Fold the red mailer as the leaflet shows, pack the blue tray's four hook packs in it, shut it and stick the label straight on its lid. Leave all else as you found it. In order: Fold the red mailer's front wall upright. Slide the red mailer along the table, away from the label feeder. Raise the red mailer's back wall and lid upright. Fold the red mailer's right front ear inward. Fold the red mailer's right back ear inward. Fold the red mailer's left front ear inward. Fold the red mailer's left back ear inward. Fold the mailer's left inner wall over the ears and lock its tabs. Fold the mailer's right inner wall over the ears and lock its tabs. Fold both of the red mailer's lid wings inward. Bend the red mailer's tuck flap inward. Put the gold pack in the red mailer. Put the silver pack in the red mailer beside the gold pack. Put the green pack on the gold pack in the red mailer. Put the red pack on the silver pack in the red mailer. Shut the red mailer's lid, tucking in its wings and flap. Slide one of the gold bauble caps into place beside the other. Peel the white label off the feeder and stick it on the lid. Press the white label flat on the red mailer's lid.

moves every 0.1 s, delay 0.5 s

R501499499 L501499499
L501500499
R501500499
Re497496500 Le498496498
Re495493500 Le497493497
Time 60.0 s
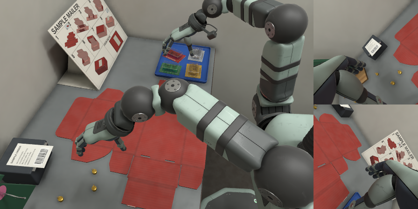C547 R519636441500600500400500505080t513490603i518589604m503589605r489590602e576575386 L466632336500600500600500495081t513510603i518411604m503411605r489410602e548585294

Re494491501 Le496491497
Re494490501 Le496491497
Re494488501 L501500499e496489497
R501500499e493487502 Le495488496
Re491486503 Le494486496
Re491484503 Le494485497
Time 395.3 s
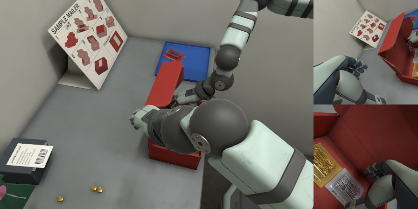C547 R526664395500600500403500525069t513498605i518580606m503580606r489580602e574577437 L499612333508598518565509425070t512502605i518420605m503419605r489419602e559577265

hold
hold
hold
hold
R502500501
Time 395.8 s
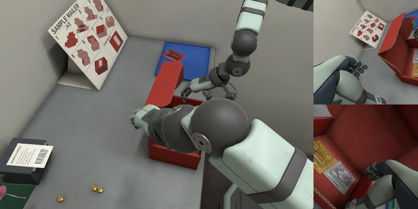C547 R534656399500600500403500525070t513498605i518580606m503581606r489581602e577571443 L499612333508598518565509425070t512502605i518420605m503419605r489419602e559577265

R502500501
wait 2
R506499515t500497500i499503500m500502500r500502500
R510498530
R511498536t500496500i500504500m500504500r500504500
R510499536t500498500i500502500m500502500
R509499534t500496499i500504499m500505499r501505500e524502532
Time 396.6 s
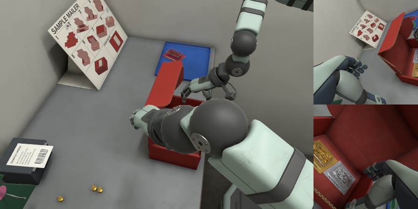C547 R534657399500600500403500525070t513498605i518580606m503581606r489581602e577571442 L499612333508598518565509425070t512502605i518420605m503419605r489419602e559577265

R509499532t500498500i500502500m500502500r501502500
R510501532t500496499i500504499m500505500r500504500
R509502532
R499502531
R489503531
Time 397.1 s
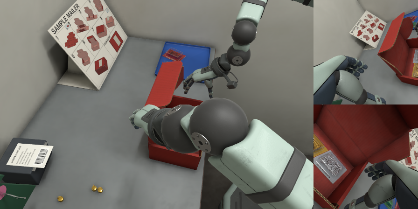C547 R538656414500600500403500525078t513494605i518585605m503584606r489585603e588569459 L499612333508598518565509425070t512502605i518420605m503419605r489419602e560577265

R484504530e513507510
R484504529
R485504528
R486504528
R486504529500499500500
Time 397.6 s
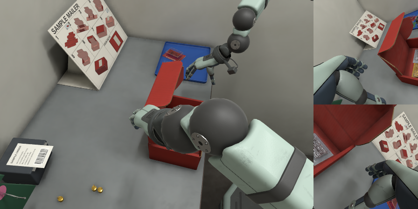C547 R540657431500600500403500525080t513490603i518589604m503589606r489590603e601570471 L499612333508598518565509425070t512502605i518420605m503419605r489419602e560577264

R485504529
R484503528
R484503527500500501500
R483503527
R483505527
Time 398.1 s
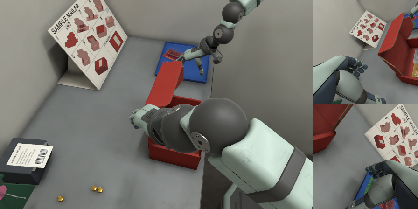C547 R531660447501600500403501525080t513490603i518589604m503589606r489590603e605573473 L499612333508598518565509425070t512502605i518420605m503419605r489419602e560577264

R485511525e490514494
R488518525
R489522523
R491522522
R495514512
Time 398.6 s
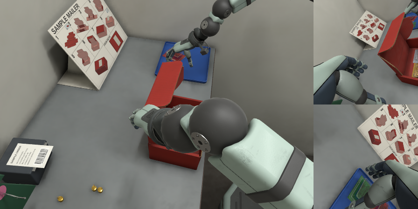C547 R522662463500600500403500524080t513490603i518589604m503590606r489590603e602575472 L499612333508598518565509425070t512502605i518420605m503419605r489419602e560577264

hold
R502499500
hold
Rt500501500
R501504499
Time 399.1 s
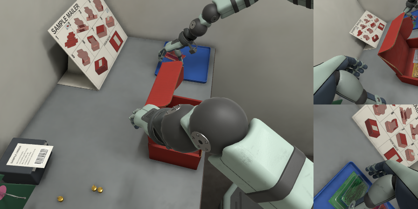C547 R515673476501600500403501524080t513490603i518589604m503590606r489590603e597583468 L499612334508598518565509425070t512502605i518420605m503419605r489419602e559577265

R502508499r500499500
R503510500i500499500m501499499
R503508500m501498500
R503508500
R502507499
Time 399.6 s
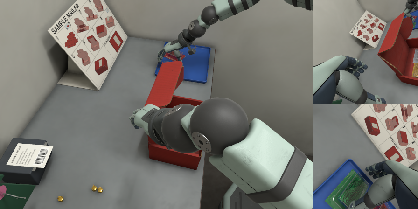C547 R515673476500600500403500524080t513490603i518589604m503590606r489590603e597584468 L499612333508598518565509425070t512502605i518420605m503419605r489419602e560577265

R502504499
hold
hold
hold
Rt500508501i500493501m500497500r500498500
